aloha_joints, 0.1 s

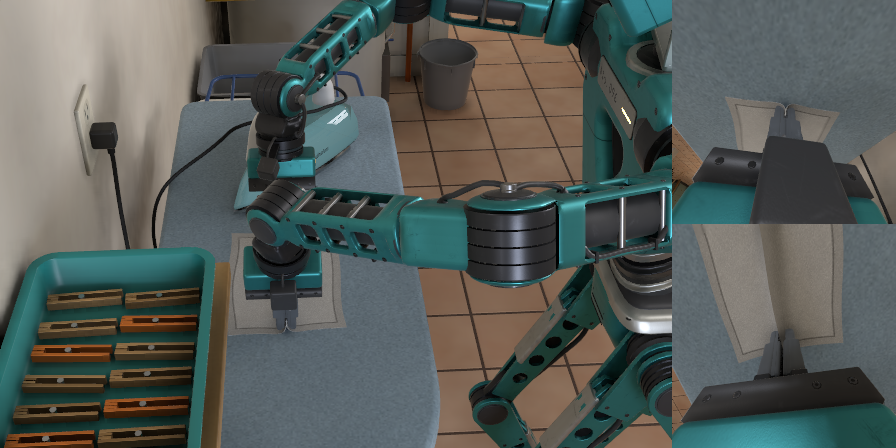R joints 96 17 -107 70 -70 68 -41, 541 -39 895, 0 22 -97, 100 0 0, 7. L joints 104 30 -120 77 -62 63 -53, 540 146 895, 0 -22 -98, 100 0 0, 3. Torso joints 160. Camera 509 1057 1743, -3 -79 -61, -100 5 -1
[1.823, 0.519, -2.094, 1.348, -1.075, 1.105, -0.920, 0.03, 1.683, 0.302, -1.867, 1.229, -1.230, 1.188, -0.721, 0.08, 0.160]

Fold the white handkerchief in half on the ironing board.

[1.828, 0.514, -2.113, 1.343, -1.060, 1.094, -0.931, 0.06, 1.677, 0.294, -1.867, 1.214, -1.224, 1.195, -0.727, 0.07, 0.159]
